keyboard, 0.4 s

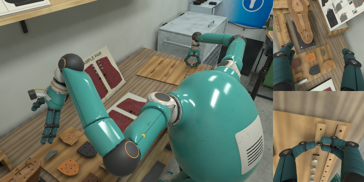R 432 769 1406, 0 100 0, 97 0 -25, 11, tips 0 -15 130, 12 13 131, -12 13 131. L -319 482 489, -54 82 -18, -55 -19 81, 126, tips 0 75 145, 12 -74 147, -12 -74 147. Base. Camera 1611, 0 58 81, 100 0 0

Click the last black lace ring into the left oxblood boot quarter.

R> x4 thumb 0 4 0 index 0 -3 0 middle 0 -2 -1
